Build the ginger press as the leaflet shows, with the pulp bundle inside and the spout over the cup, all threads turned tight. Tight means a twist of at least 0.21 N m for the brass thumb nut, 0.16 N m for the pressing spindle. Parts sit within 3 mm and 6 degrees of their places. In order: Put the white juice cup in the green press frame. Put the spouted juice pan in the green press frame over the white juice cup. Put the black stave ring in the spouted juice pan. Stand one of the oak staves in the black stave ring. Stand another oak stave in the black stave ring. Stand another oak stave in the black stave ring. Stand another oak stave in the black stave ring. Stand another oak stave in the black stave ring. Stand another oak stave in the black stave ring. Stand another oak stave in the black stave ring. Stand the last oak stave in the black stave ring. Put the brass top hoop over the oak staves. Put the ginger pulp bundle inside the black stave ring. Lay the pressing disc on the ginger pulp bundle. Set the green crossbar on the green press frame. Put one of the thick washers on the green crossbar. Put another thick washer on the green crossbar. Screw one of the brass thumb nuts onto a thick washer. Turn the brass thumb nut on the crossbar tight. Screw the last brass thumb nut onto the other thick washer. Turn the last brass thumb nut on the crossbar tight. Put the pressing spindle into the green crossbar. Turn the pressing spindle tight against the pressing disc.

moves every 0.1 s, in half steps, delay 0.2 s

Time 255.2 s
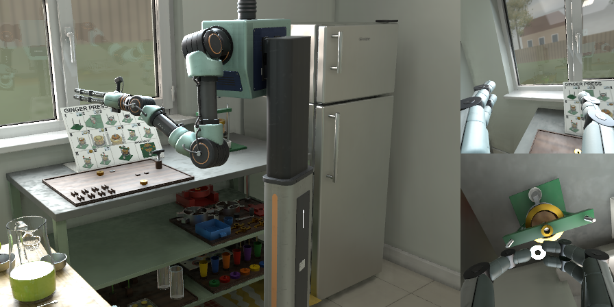C515 R483598895502600501407502463015t500483630i512514631m488516631e524558829 L376567720417492556554518583126t500575645i512426647m488426647e483601642

R525518511
hold
R503502497
hold
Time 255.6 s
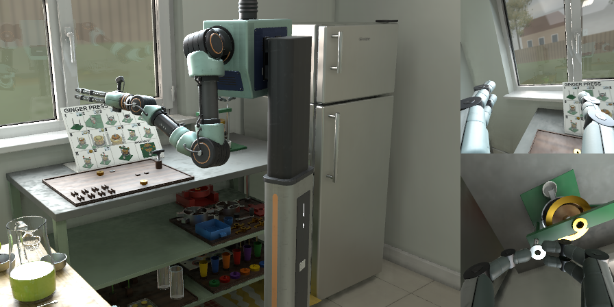C515 R493603901503600501405503469015t500483630i512514631m488516631e529556830 L376567720417492556554518583126t500575645i512426647m488426647e483601642

hold
hold
R503500497501500498500
R504504495
